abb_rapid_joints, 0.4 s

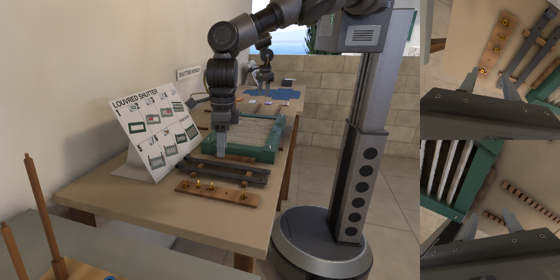R joints 82 29 -113 125 -71 -21 -28, 371 -201 157, 0 0 -100, 53 -85 0, 54. L joints 86 51 -125 50 -58 22 -85, 530 621 159, -1 0 -100, 0 -100 0, 50. Torso joints 942. Base. Camera 471 1286 446, 13 -92 -37, -99 -14 0
T_ROB_R: MoveAbsJ [82.5,28.9,-113.5,125.0,-70.8,-20.9,-28.0], vmax, fine, tool0;
T_ROB_R: g_MoveTo 54.1;
T_ROB_L: MoveAbsJ [86.3,51.1,-125.1,49.7,-58.2,21.6,-84.7], vmax, fine, tool0;
T_ROB_L: g_MoveTo 50.0;
Set_torso [942.5];
Set_base [0.0,0.0,0.0];

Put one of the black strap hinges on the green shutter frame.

T_ROB_R: MoveAbsJ [82.6,28.6,-113.4,124.9,-70.9,-20.6,-27.9], vmax, fine, tool0;
T_ROB_L: MoveAbsJ [86.1,51.0,-125.2,49.3,-58.0,21.9,-84.9], vmax, fine, tool0;
Set_base [-0.6,0.0,-9.7];
